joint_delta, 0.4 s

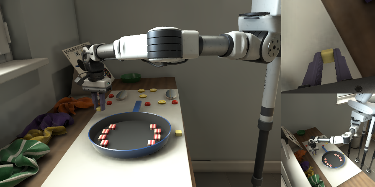R joints -37 97 99 83 82 82 -119, 825 -44 52, 0 0 -100, 96 -29 0, 21. Torso joints 579. Base. Camera 538 806 391, 12 -94 -31, -99 -11 -6

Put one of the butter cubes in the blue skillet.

R346549474711478491349497 B500500500
